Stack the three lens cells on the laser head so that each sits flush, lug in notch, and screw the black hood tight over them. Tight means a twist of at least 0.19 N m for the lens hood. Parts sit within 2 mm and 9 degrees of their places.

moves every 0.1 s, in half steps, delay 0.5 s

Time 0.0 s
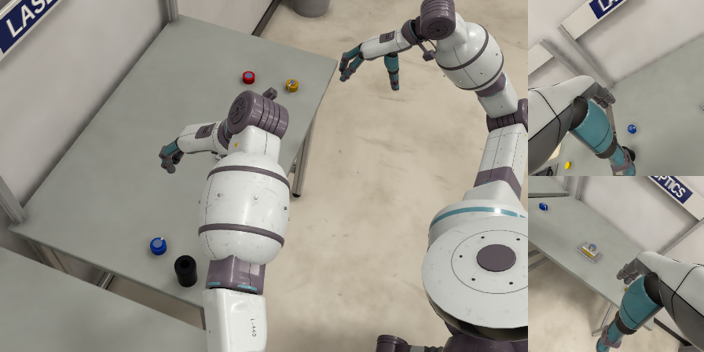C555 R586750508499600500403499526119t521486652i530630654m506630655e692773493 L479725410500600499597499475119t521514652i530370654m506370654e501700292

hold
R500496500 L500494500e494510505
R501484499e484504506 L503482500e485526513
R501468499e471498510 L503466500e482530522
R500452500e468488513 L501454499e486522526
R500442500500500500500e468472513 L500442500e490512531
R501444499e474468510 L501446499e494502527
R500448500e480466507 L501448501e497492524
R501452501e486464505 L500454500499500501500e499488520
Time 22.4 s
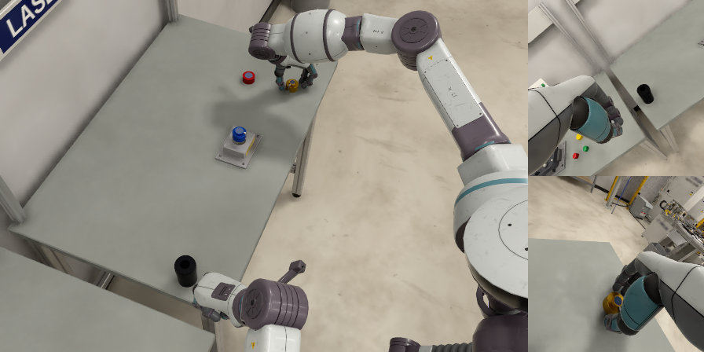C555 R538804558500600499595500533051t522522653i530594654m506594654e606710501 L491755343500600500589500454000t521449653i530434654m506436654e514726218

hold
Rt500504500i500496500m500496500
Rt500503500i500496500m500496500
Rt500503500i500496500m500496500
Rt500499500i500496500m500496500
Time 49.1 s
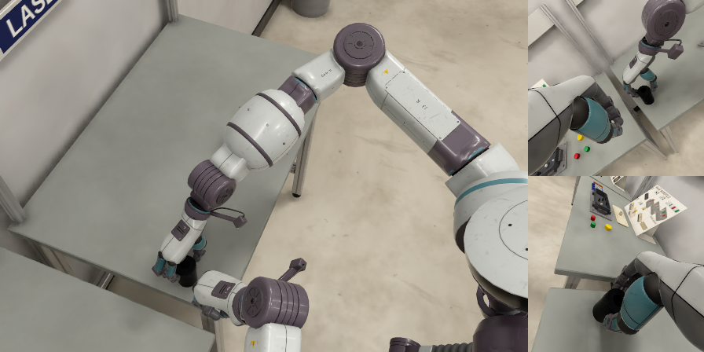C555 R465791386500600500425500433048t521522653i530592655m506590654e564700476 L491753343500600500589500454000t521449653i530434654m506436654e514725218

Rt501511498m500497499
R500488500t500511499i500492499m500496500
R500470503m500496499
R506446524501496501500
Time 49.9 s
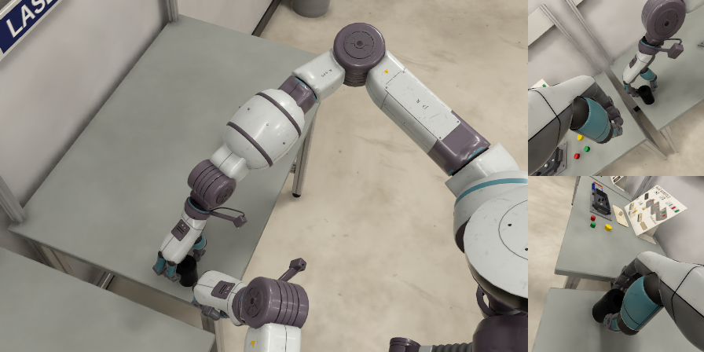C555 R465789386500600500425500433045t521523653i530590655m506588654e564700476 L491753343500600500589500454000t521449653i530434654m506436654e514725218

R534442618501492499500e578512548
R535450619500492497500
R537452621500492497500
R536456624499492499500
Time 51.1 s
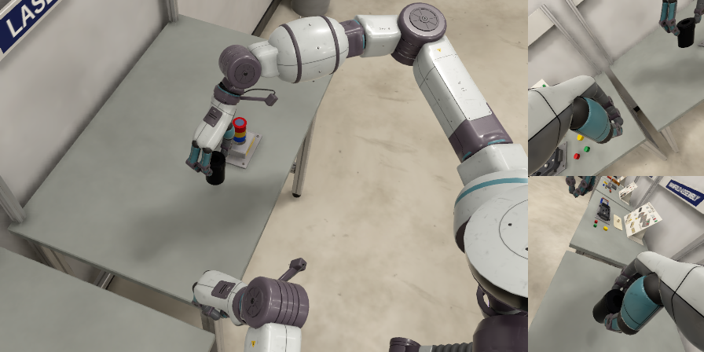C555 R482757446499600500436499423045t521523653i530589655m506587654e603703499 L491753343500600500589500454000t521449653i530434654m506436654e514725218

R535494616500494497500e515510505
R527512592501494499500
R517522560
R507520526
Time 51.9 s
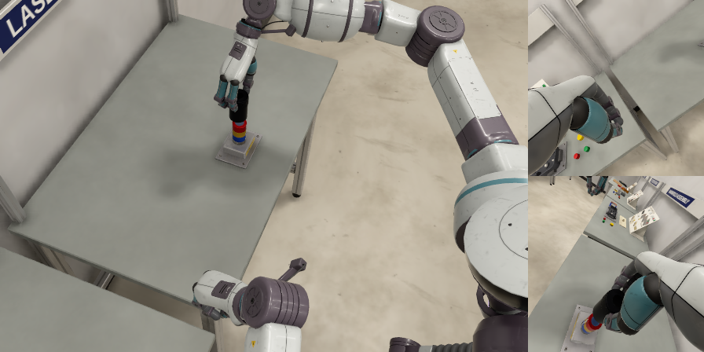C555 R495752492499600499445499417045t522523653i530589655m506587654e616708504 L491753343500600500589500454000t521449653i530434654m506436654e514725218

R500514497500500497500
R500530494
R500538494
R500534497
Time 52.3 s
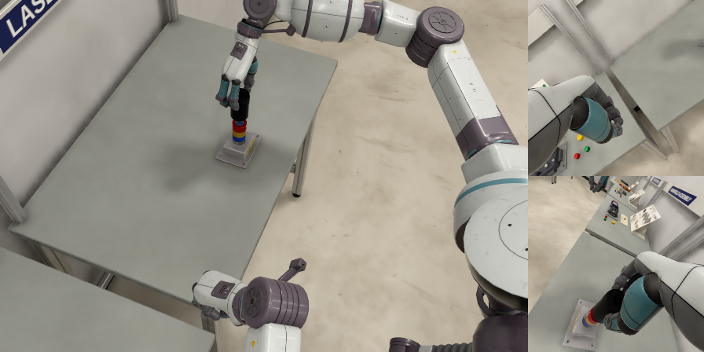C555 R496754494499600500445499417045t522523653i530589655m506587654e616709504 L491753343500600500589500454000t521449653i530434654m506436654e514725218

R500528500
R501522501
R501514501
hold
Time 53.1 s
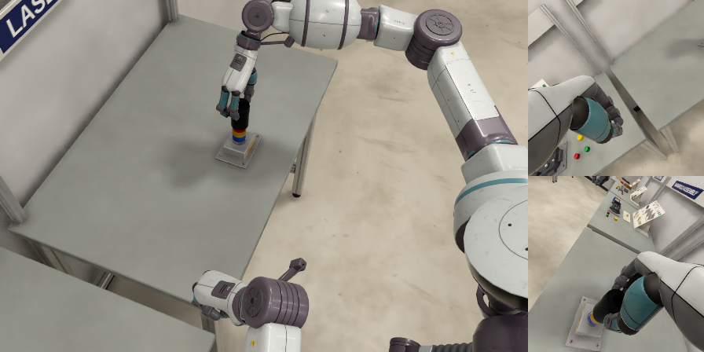C555 R496763493501600500445500417045t522523653i530589655m506587654e616711504 L491753343500600500589500454000t521449653i530434654m506436654e514725218

R500564500t500511498
R500568500
R499556499
R499534499500504500500
R499514499500524500500
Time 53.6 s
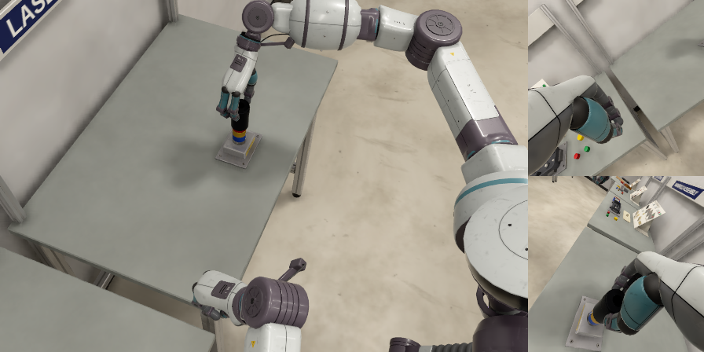C555 R496764493500600500445500417045t522523653i530589655m506587654e616711504 L491753343500600500589500454000t521449653i530434654m506436654e514725218

R501504499500546500500
R501500499501566501500e563502510
R503500500501574501500
R501500499500576503500
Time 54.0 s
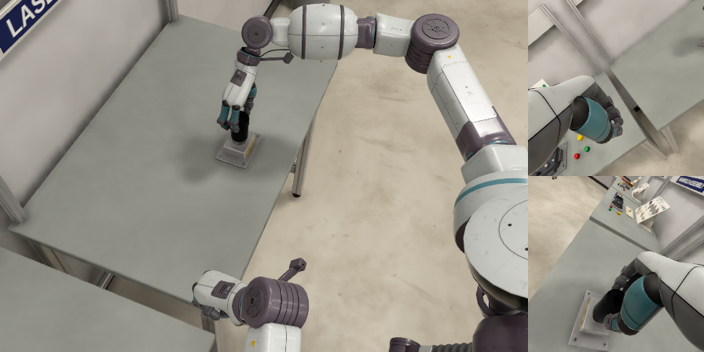C555 R495778493500600500445500417045t521523653i530589655m506587654e616715504 L491753343500600500589500454000t521449653i530434654m506436654e514725218

R501500499500574503500t504511499m501497500
R500500497501568501500
R500500497501552501500
R500500497501534501500
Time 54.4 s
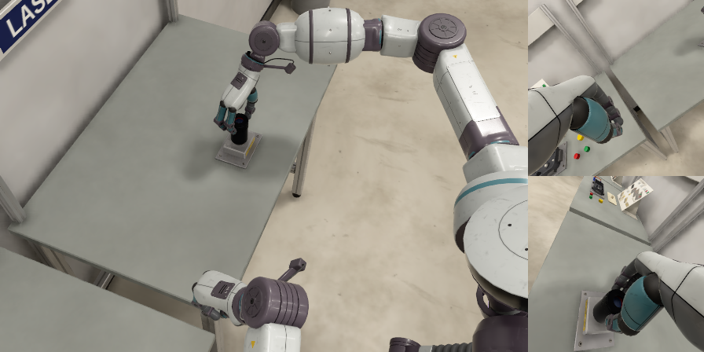C555 R495779493501600500424501434045t519523653i530589655m506587654e623715506 L491753343500600500589500454000t521449653i530434654m506436654e514725218

R500500497500524500500e507508502
R500500497500522500500
R500500497500524500500
R500500497501524499500
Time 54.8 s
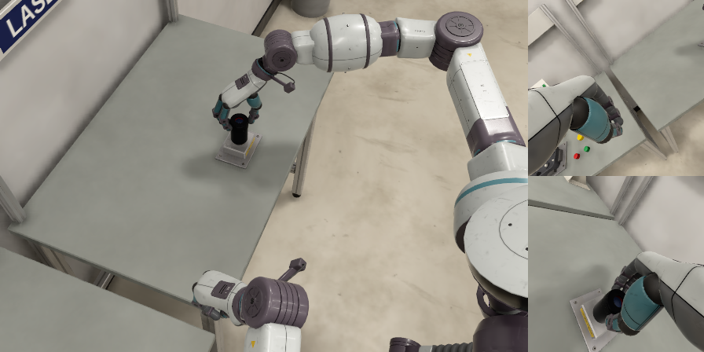C555 R495779493500600500402500479045t520523653i530589655m506588655e632714507 L491753343500600500589500454000t521449653i530434654m506436654e514725218

R500500497501526499500
R500500497500540500500
R499500499500560500500
R499500499501574499500t504511499i499492498m500496499e468494497
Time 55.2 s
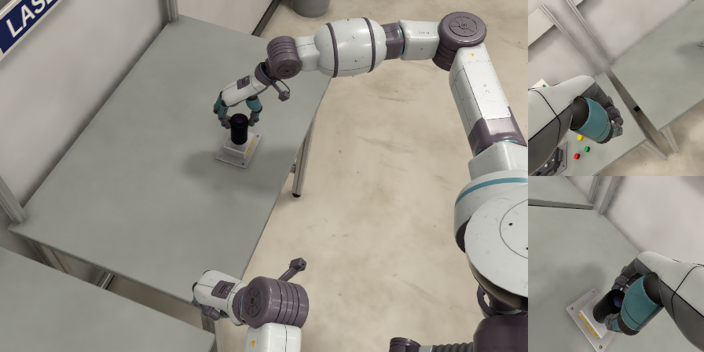C555 R495779493500600500400500500045t520523653i530589655m506588655e634714507 L491753343500600500589500454000t521449653i530434654m506436654e514724218

R499500499501586499500
R499502499501594499500
R499500499503604500500e412476486
R499500499504610499500
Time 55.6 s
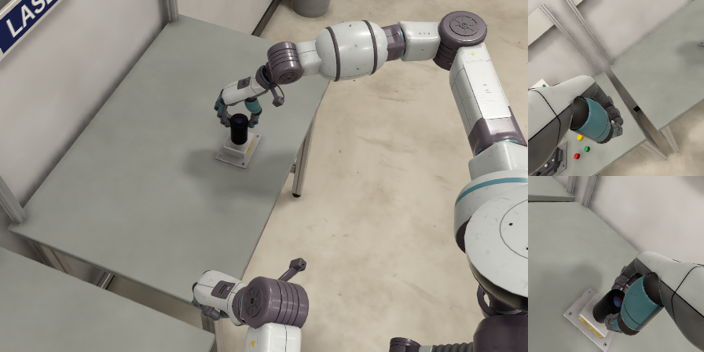C555 R495779494500600499403500525045t520523653i530589655m506588655e633713507 L491753343500600500589500454000t521449653i530434654m506436654e514724218

R497500500503616497500
R497500500503616497500e376478464
R497500500503618497500e379482459
R499502499502618496500e378454446
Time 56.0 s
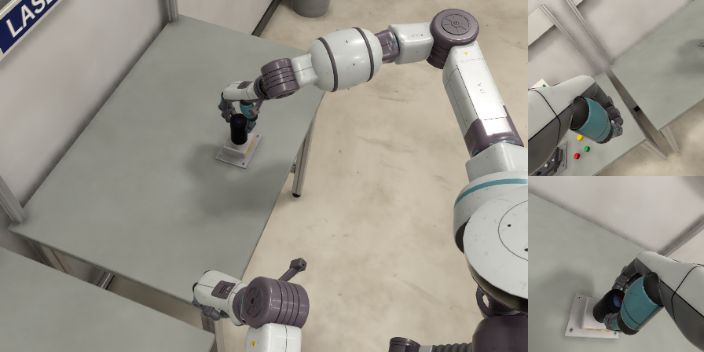C555 R495779494500600499434501575045t521523653i530590655m506588655e622710505 L491753343500600500589500454000t521449653i530434654m506436654e514725218

R500500500502618496500e384428435
R499498501502616496500e397442437
R499498501502606496500e416468446
R499498501502594496500e433482456
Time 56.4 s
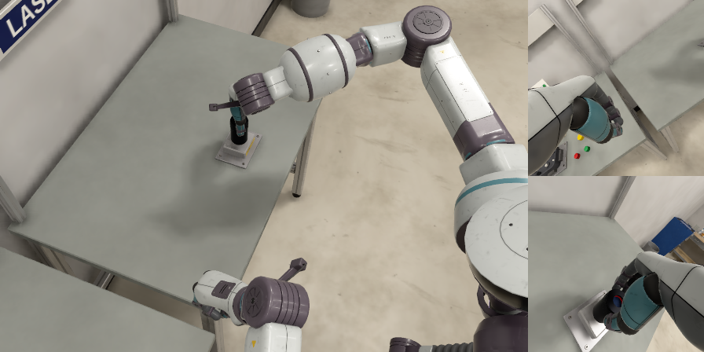C555 R495779494498600499507501600045t522523653i530589655m506587654e600706499 L491753343500600500589500454000t521449653i530434654m506436654e514725218

R500498503501570499500e454482467
R500498503501548499500
R500498503501524499500
R499498501500510497500
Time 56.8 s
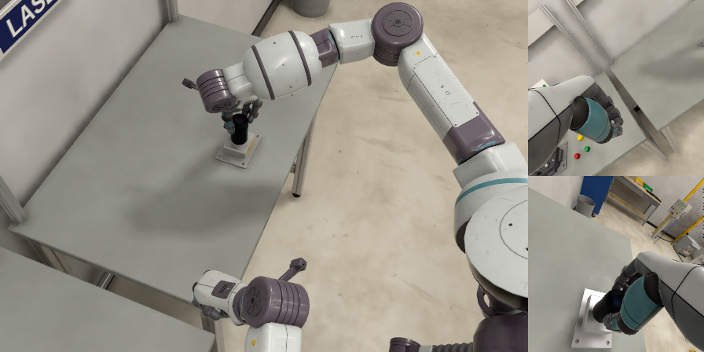C555 R495779494499600499570502572045t522523653i530589654m506588655e585697490 L491753343500600500589500454000t521449653i530434654m506436654e514725218

hold
hold
hold
Rt501506499i500496499m500498499
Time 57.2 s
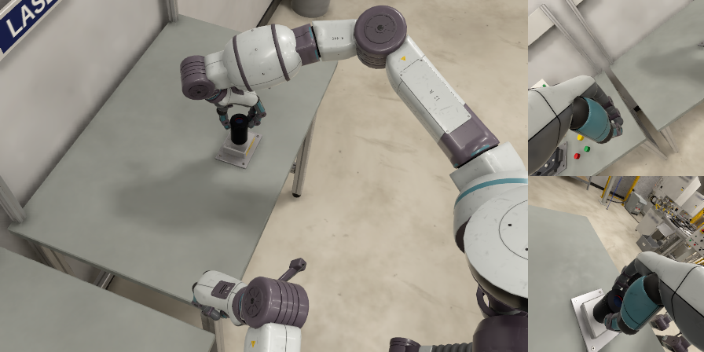C555 R496779494499600500596501528045t521523653i529589654m506588655e576694483 L491753343500600500589500454000t521449653i530434654m506436654e514725218

R500500503t500501500i500499500m500499500
Rt500499500i500501500m500501500
hold
Rt500499500i500501500m500501500
Ri500501500m500501500
Rt501496500i500504500m500505500
Rt501495500i500506500m500509500
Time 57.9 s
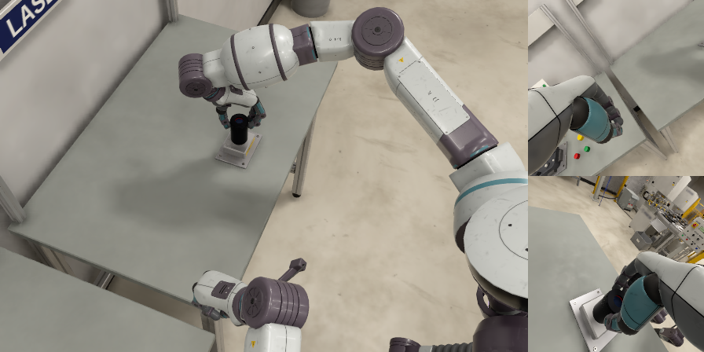C555 R496779494500600500597500524048t521521653i530591655m506589655e575694483 L491753343500600500589500454000t521449653i530434654m506436654e514725218

Rt500497500m500507500
Rt500501500
R500500500500488500500m500500499
R500500500499462501500
R500498500499432501500
R501498499501404501500
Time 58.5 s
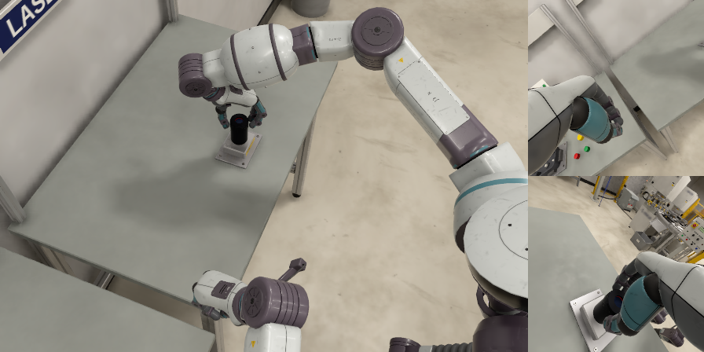C555 R495779494500600500597500524058t522517653i530596655m506596655e575694483 L491753343500600500589500454000t521449653i530434654m506436654e514725218

R501498499501386501500
R501500499500378500500e587480540
R500498500500376500500
R503500500499376501500
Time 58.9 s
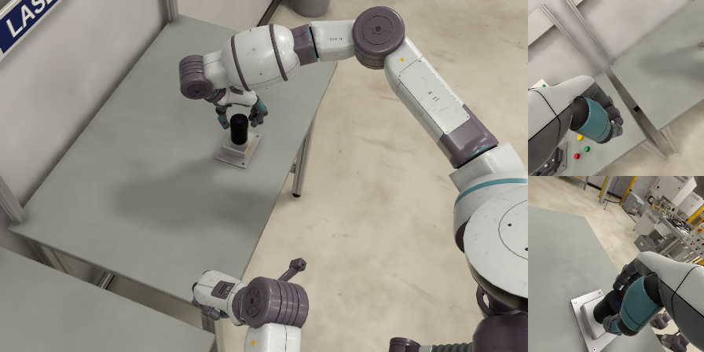C555 R495780494500600500594500534058t522519653i530597655m506597654e576693483 L491753343500600500589500454000t521449653i530434654m506436654e514725218

R503500500500376503500
R503500500498378504500
R501500499497384503500e628550546
R503500500497394503500
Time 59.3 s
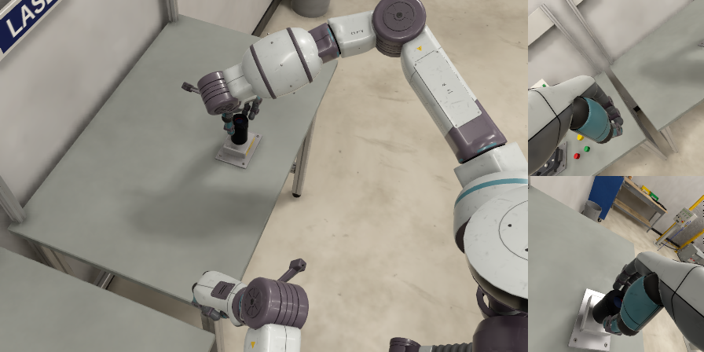C555 R495779494501600500537500593058t522519653i530597655m506597654e593687491 L491753343500600500589500454000t521449653i530434654m506436654e514725218

R501502501497404503500e589540524
R500500503498414504500
R499498501497422503500
R500500500497428503500
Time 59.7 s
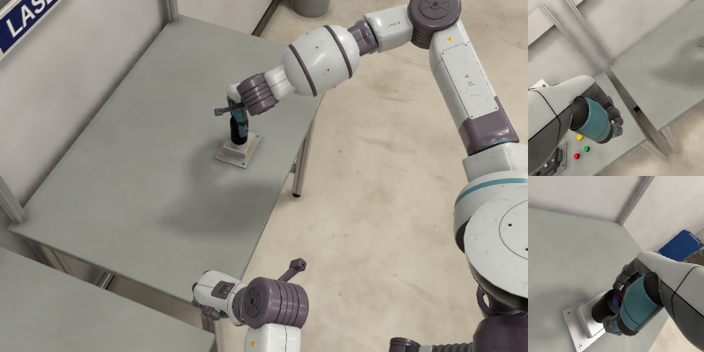C555 R495779494501600501464500593058t522519653i530597655m506597654e610689498 L491753343500600500589500454000t521449653i530434654m506436654e514725218

R499500501497432503500
R500500503497436503500
R500500503496438501500
R500500503497438500500
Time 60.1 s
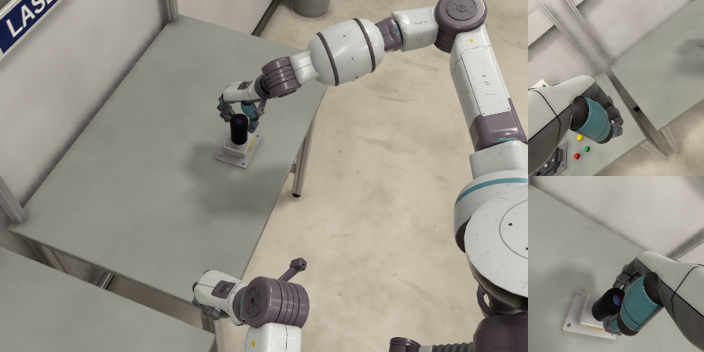C555 R496779494501600502410500544058t522519653i530597655m506597654e630698504 L491753343500600500589500454000t521449653i530434654m506436654e514725218

R499500501497438500500
R499500501497436500500
R497500500497430500500
R497500500497428500500
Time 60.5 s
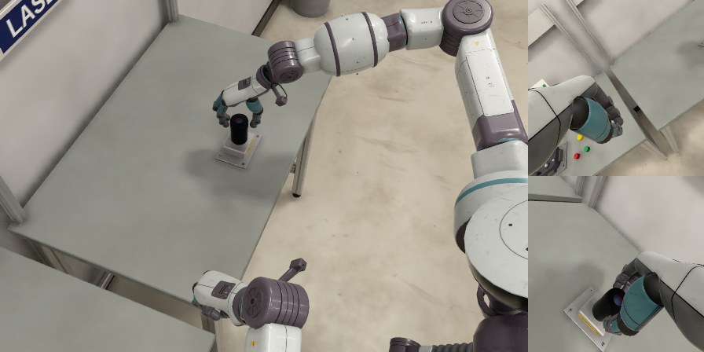C555 R496779494500600502400500504058t522519653i530597655m506597654e632700505 L491753343500600500589500454000t521449653i530434654m506436654e514725218

R497500500499428499500
R499500499499432499500
R499500499497452497500
R500500500497478497500
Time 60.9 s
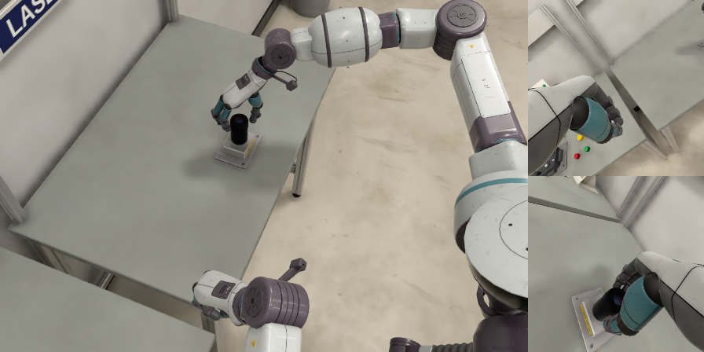C555 R496779494500600501408500461058t522519653i530597655m506597654e629704505 L491753343500600500589500454000t521449653i530434654m506436654e514725218

hold
hold
hold
R499500501500500500500t500503500i500497500m500498500
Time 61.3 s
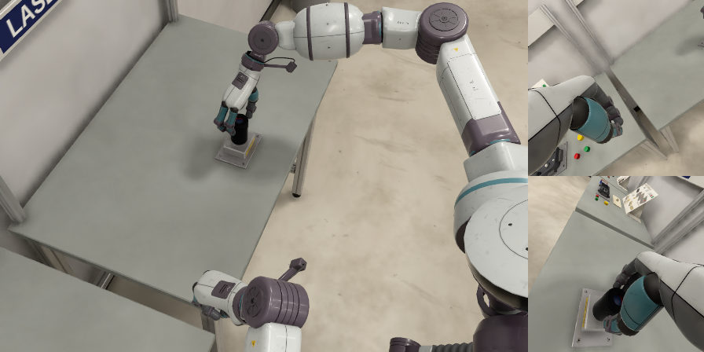C555 R495779494499600501437500422058t522519653i530597655m506597654e618706504 L491753343500600500589500454000t521449653i530434654m506436654e514725218

Rt500505500i500495500m500496500
Rt500505500i500495500m500496500
Rt500505500i500495500m500496501
Rt500504500i500501500m500496501
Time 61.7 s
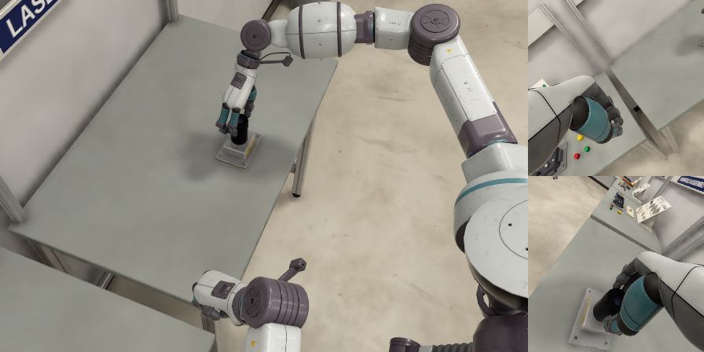C555 R496779494500600500445500416058t522519653i530597655m506597654e615706503 L491753343500600500589500454000t521449653i530434654m506436654e514725218

Rt500499500i500501500m500495500
R500500500m500494500
Rt500504499i500496499m500498499
Rt501519497i500488498m500494498
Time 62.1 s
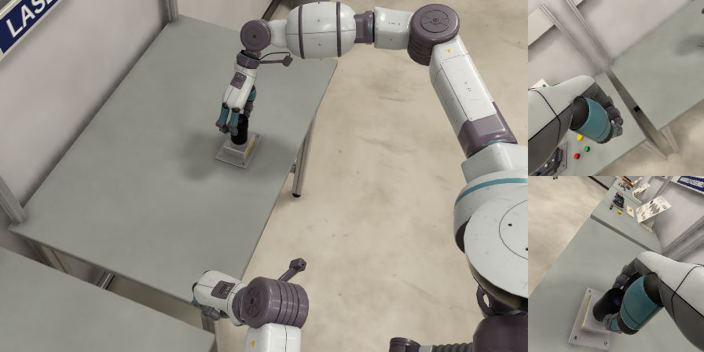C555 R495779494500600500445500416050t522523653i530594655m506594654e614706503 L491753343500600500589500454000t521449653i530434654m506436654e514725218

Rt502531492i500481496m501490496
R500500500500510500500t503536490i500478495m501488496
R500500500500530500500t503534490
R501498499500552500500t503535490i499477495m500487496e549500510
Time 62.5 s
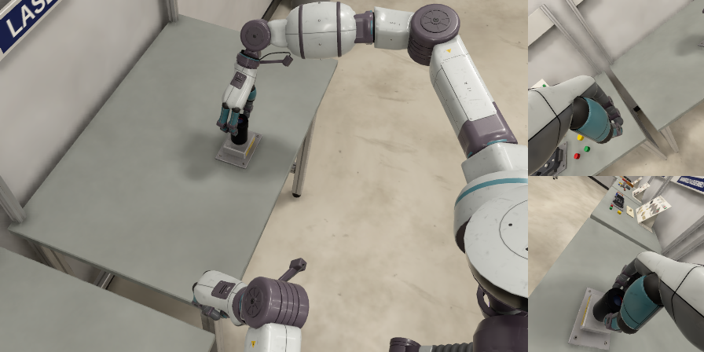C555 R495779494500600500445500416049t522523654i530594655m506590655e614706503 L491753343500600500589500454000t521449653i530434654m506436654e514725218

R501498499500568500500
R500500500501576501500i499478495
R500498500501574501500
R500498500501568501500
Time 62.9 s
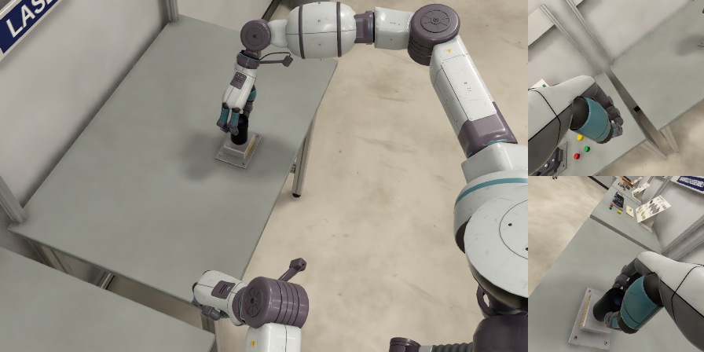C555 R495779494500600500444500417043t522526653i530592654m506589654e615706503 L491753343500600500589500454000t521449653i530434654m506436654e514725218

R500500500501564501500e531480499
R500500500501564501500
R500500500501564501500
R499500499501564499500e499478496
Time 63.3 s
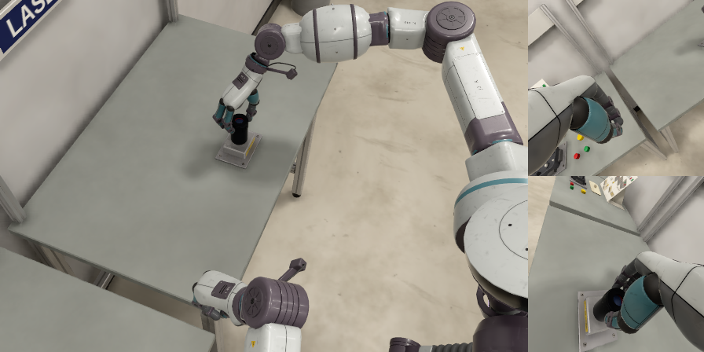C555 R495779494501600500411501454043t522526653i531591654m505588654e628704505 L491753343500600500589500454000t521449653i530434654m506436654e514725218

R499500499501564499500
R499500499500568500500e480490496
R500498500501572501500
R500500500503578500500
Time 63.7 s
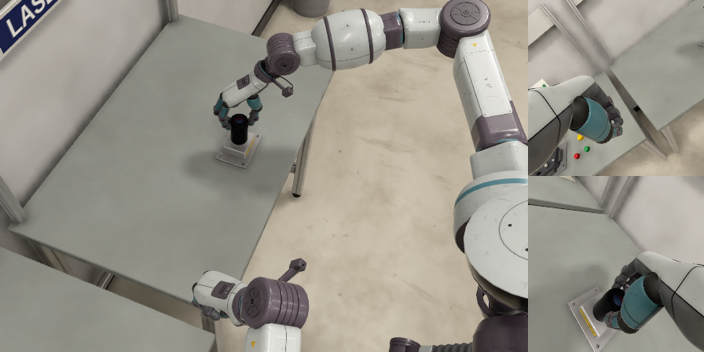C555 R495779494500600500400500492043t522526653i531591654m505589654e632701505 L491753343500600500589500454000t521449653i530434654m506436654e514725218

R497500500503588497500
R497500500503598497500
R497500500501606499500
R497500500501612499500
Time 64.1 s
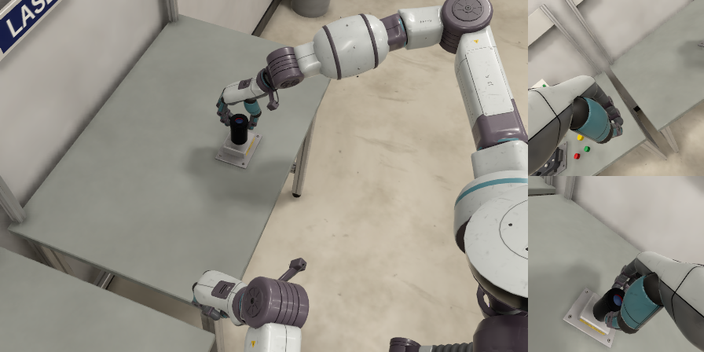C555 R495780494500600499407500536043t521526653i531591654m505588654e630697504 L491753343500600500589500454000t521449653i530434654m506436654e514725218

R499498501503614497500e375474451
R499500501502616496500
R499500501502616496500
R499498501502616496500
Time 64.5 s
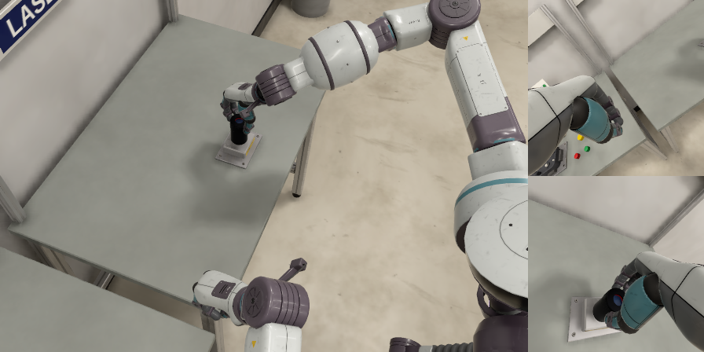C555 R495780493499600499450500587043t521526653i531591654m505588654e613688498 L491753343500600500589500454000t521449653i530434654m506436654e514725218

R499498501502614496500t505536489m501489497
R499500501500612497500
R500498503499598499500
R500498503499578499500e465532488
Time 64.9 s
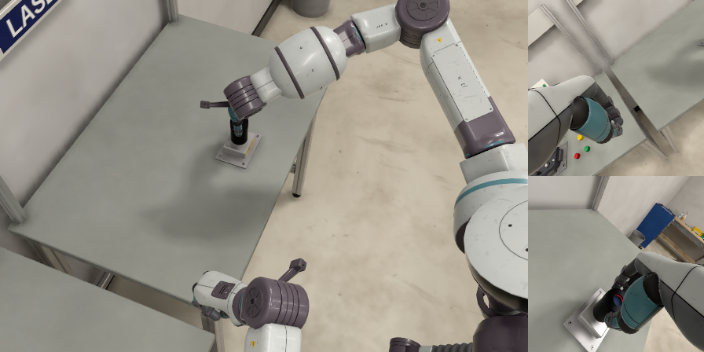C555 R495780493498600500517501599043t521526653i531590654m505588654e596685491 L491753343500600500589500454000t521449653i530434654m506436654e514725218

R501498501497546497500
R501498501497520497500
hold
Rt507536489m501488496
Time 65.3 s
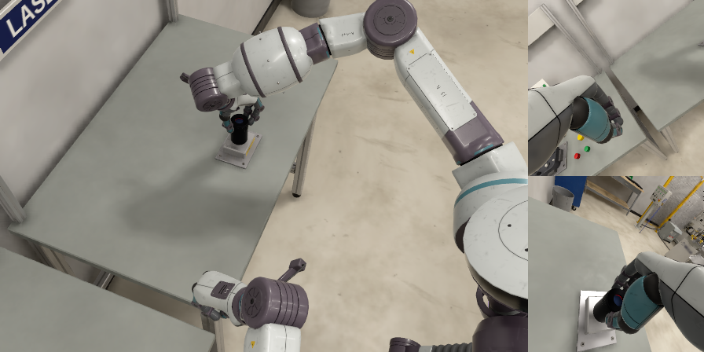C555 R495780493499600501582500558043t520526653i531590654m505588655e579688483 L491753343500600500589500454000t521449653i530434654m506436654e514725218

hold
R501500501500500500500
hold
hold
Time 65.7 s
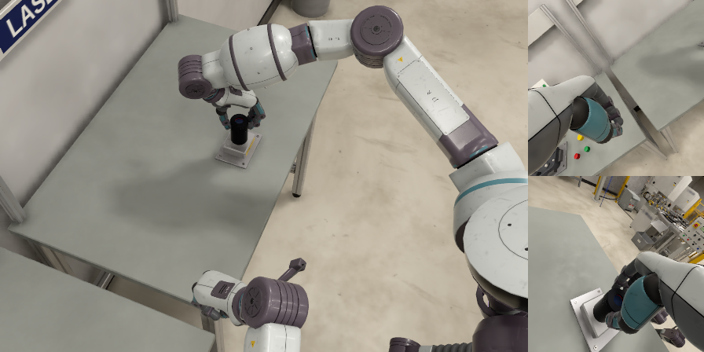C555 R495780494500600501597500524043t520526653i531591654m505589655e574692481 L491753343500600500589500454000t521449653i530434654m506436654e514725218

hold
Rt505526494i499485497m501491498
Rt501508499i500495499m500497499
Rt500499500i500501500m500501500
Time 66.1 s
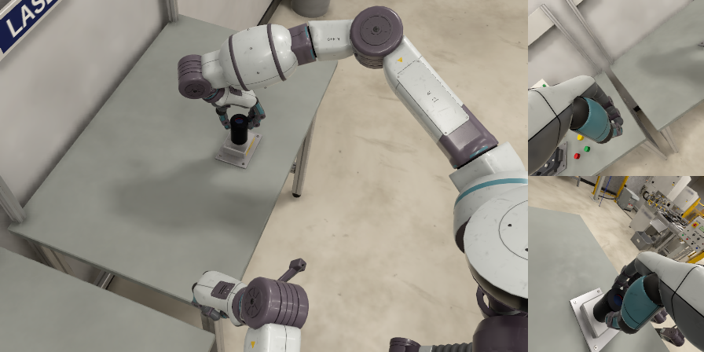C555 R495780493500600501597500524043t520526653i531591655m505589655e574692481 L491753343500600500589500454000t521449653i530434654m506436654e514725218

hold
R500500500t501500500i500501500m500501500
Ri500501500m500501500
Rt501498500i500504500m500503500
Rt501494499i500507500m500507499
Rt501494499
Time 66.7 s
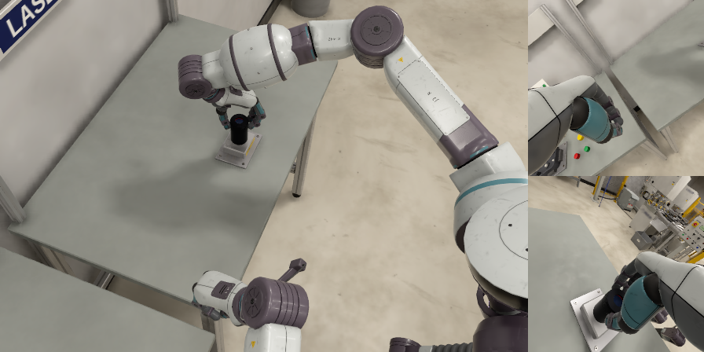C555 R495779494500600501597500524047t520523653i531592655m505590655e574692481 L491753343500600500589500454000t521449653i530434654m506436654e514725218

Rt501497500i499502500
R500500500500494500500i499499500
R500500500497470500500t500501500
R500500500497442500500
R501498501499410501500t500501500
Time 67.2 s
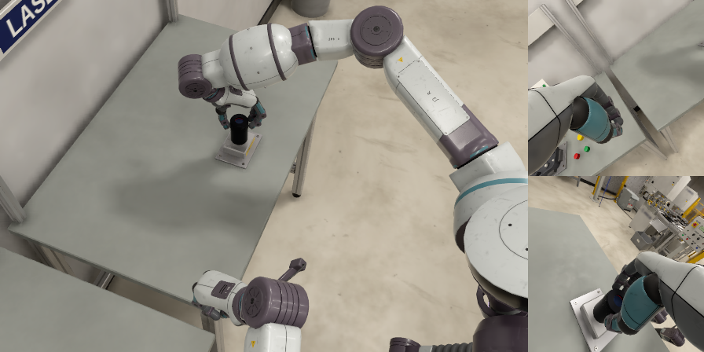C555 R495780494500600501597500524054t521521653i531596655m505594655e574692481 L491753343500600500589500454000t521449653i530434654m506436654e514725218

R503498500499390501500e567468529
R503498500499378501500
R503500500500376503500
R503500500500376503500e615502552
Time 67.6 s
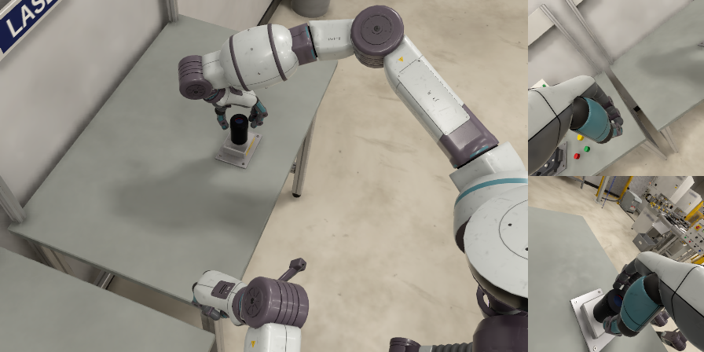C555 R495780494500600500595500531060t521518653i530598655m505598654e574691482 L491753343500600500589500454000t521449653i530434654m506436654e514725218

R501500499500376503500
R501500501500378503500
R500500500498380504500
R503500500497392503500
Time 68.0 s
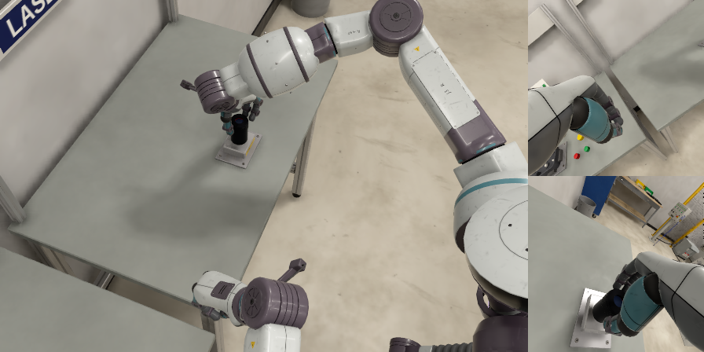C555 R495780494501600499552501585059t521518653i530597655m505598654e586686487 L491753343500600500589500454000t521449653i530434654m506436654e514725218

R503500500497404503500
R501500501496412504500
R499500501496420504500
R500500503497428503500
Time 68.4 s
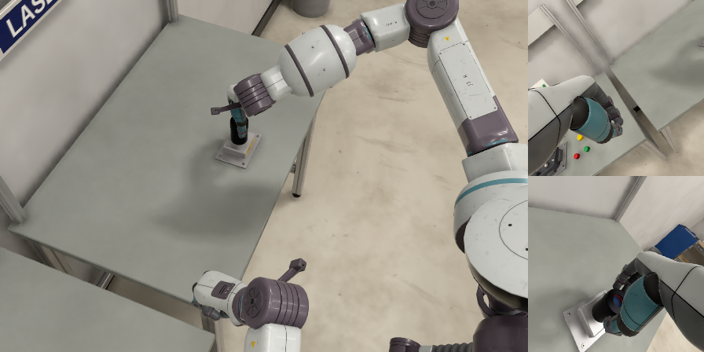C555 R495780494502600500470500595059t521519653i530597655m505598654e608687497 L491753343500600500589500454000t521449653i530434654m506436654e514725218

R500498503497432503500
R500498503497436503500
R499498501497438503500
R499500501496438501500e495534507
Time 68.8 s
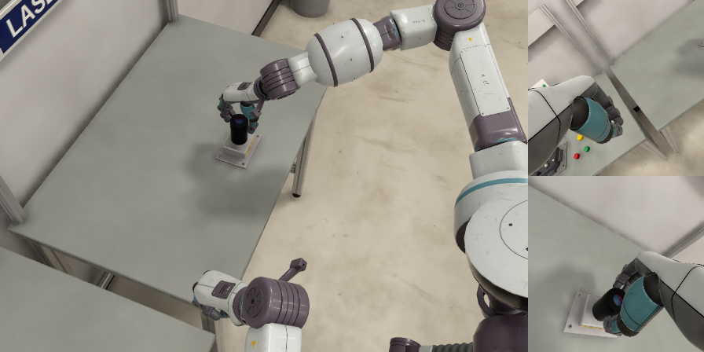C555 R495780494501600500412501547059t521519653i530597655m505598654e629696503 L491753343500600500589500454000t521449653i530434654m506436654e514725218

R499500501496438501500
R500502503497434500500
R499500501497430500500
R499500501497428500500
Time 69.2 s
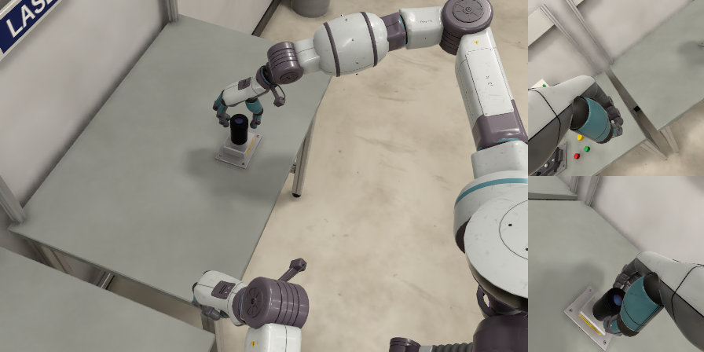C555 R496780494501600501400501508059t521519653i530597655m505598654e632699504 L491753343500600500589500454000t521449653i530434654m506436654e514725218

R497500500497428500500
R499500499497430500500
R499500499499444499500
R500498500499470499500
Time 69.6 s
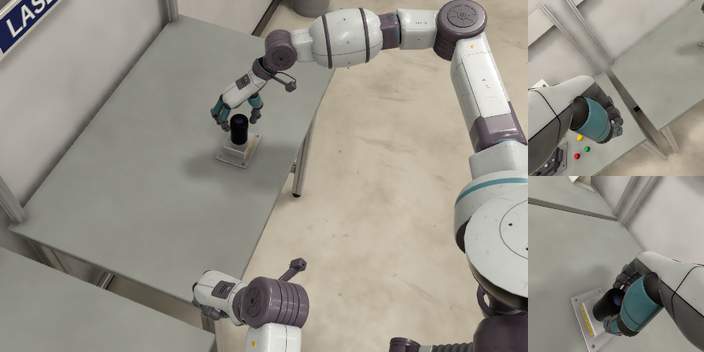C555 R496780494500600501406500465059t521519653i530597655m505598654e629704505 L491753343500600500589500454000t521449653i530434654m506436654e514724218

R500498500
hold
hold
Rt500501500i500498500m501499500
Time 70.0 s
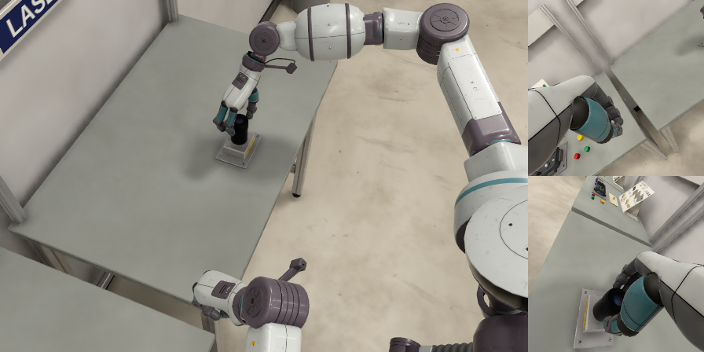C555 R496780494499600500435500424059t521519653i530597655m505598654e619707504 L491753343500600500589500454000t521449653i530434654m506436654e514724218

Rt500505500i500495500m501496500
Ri500495500
Rt500504500i500495500m500496500
R500500500t500504500i501500500m500496500
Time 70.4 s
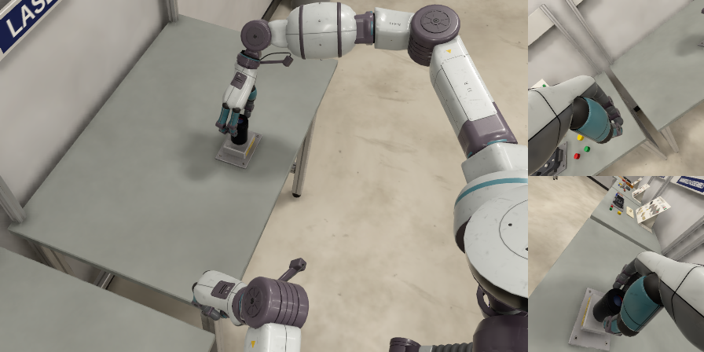C555 R496779494500600500445499416059t521519653i530597655m505598654e615707503 L491753343500600500589500454000t521449653i530434654m506436654e514724218

Rm500496500
Rt500499500m500496501
Rt500501500i499498500m500501500
Rt501513498i499490499m500497499
